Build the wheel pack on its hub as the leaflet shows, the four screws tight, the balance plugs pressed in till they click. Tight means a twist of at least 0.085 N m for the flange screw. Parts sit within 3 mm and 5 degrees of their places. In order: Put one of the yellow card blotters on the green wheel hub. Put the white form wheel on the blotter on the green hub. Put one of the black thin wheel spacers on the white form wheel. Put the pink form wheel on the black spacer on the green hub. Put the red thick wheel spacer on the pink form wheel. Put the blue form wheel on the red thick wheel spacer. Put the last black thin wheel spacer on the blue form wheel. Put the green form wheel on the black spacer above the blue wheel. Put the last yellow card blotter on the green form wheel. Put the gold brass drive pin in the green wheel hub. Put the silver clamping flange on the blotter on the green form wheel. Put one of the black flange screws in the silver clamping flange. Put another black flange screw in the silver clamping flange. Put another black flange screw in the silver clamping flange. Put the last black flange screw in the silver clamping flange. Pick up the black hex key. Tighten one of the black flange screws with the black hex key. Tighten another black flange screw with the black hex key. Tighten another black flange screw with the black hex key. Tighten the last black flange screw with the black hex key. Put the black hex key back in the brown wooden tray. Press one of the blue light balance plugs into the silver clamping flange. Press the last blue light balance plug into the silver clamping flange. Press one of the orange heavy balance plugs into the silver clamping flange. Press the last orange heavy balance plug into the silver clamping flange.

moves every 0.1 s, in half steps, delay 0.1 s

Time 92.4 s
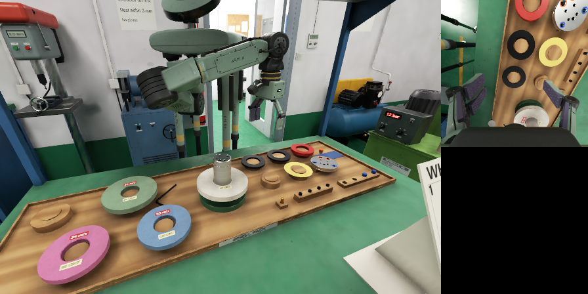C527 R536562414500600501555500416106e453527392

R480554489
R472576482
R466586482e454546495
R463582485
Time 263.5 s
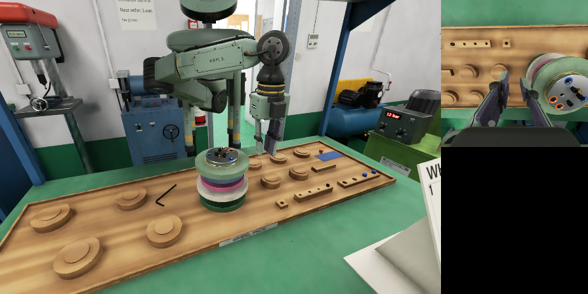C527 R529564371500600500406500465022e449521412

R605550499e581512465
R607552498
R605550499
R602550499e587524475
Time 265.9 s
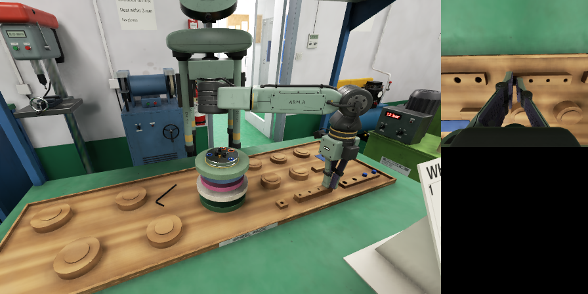C527 R578593371500600500406500465005e492535398

R500500500500500500497
hold
hold
hold
hold
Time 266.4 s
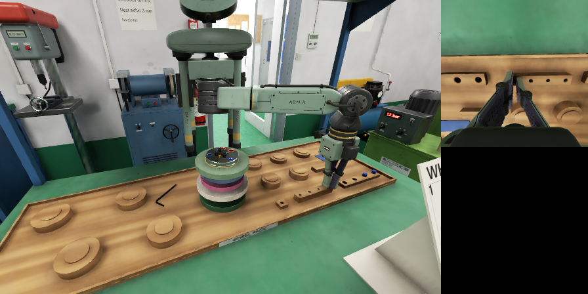C527 R578593371500600500406500465005e492535398

R500494500
R500486500
R500472500e502480506
R496458498
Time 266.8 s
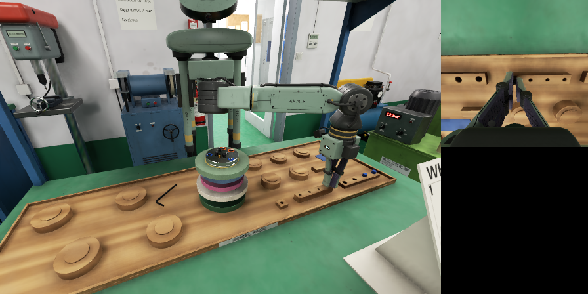C527 R578592371500600500406500465004e492535398

R480448499
R460444500
R431448499e438470511
R404448499e415468515
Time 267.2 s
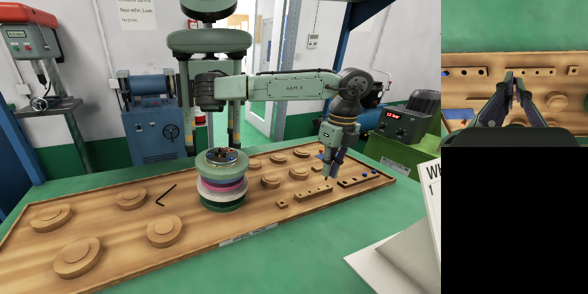C527 R574581371500600500406500465004e488530399

R385452499e398476519
R378458497e397478525
R377458495e400482531
R380456495e407484536
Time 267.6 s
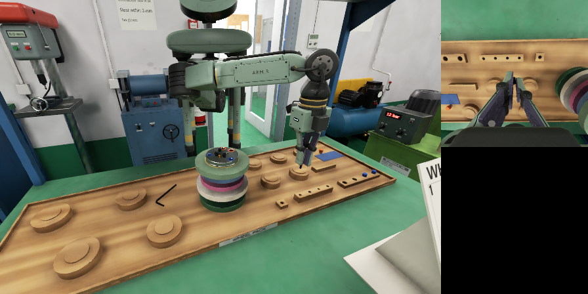C527 R551571370501600499406500465004e468524404

R383456496e415486539
R380458495e417488545
R378460494e423494545
R380462493e429496546
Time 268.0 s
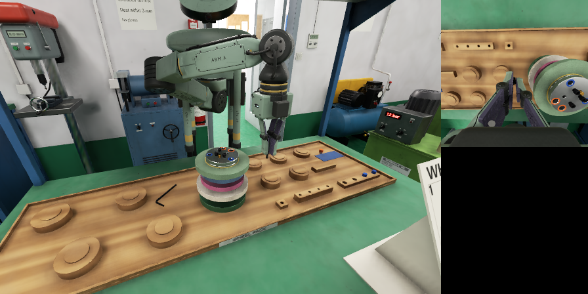C527 R526562370501600499406501465004e448521413

R398468495e443498538
R418474497e457498532
R453488498
R479500497
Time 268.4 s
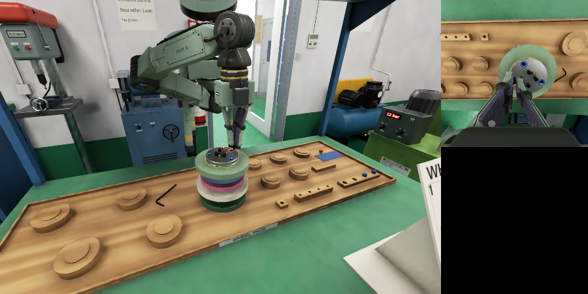C527 R504554369501600500406501465004e435520422

R492506497
hold
hold
R500500500
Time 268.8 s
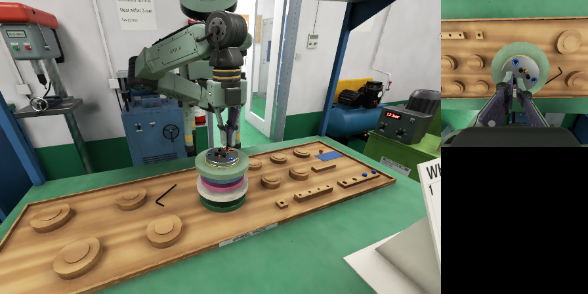C527 R501555368500600500406500465004e434521422

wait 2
R500502500
R500506500
R500510500
R500512500
R500512500
